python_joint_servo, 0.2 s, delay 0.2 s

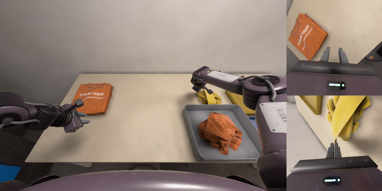R joints 86 32 -122 50 -50 -28 78, 700 -464 119, 44 -59 -68, -39 56 -73, 2. L joints 105 99 -108 142 -67 -16 71, 375 295 219, 42 -11 -90, -78 -54 -30, 29. Torso joints 784. Base. Head 0 50. Camera 132 0 696, 64 0 -77, 0 -100 0
right.servo_j([1.501, 0.556, -2.133, 0.875, -0.874, -0.489, 1.361])
right.gripper.move(0.002)
left.servo_j([1.836, 1.732, -1.880, 2.487, -1.162, -0.274, 1.239])
left.gripper.move(0.029)
torso.move(0.784)
base.move(0.000, 0.000, 0.000)
head.move(0.001, 0.874)

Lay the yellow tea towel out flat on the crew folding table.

right.servo_j([1.624, 0.642, -2.082, 1.039, -0.977, -0.508, 1.368])
right.gripper.move(0.000)
left.servo_j([1.834, 1.762, -1.881, 2.471, -1.115, -0.226, 1.185])
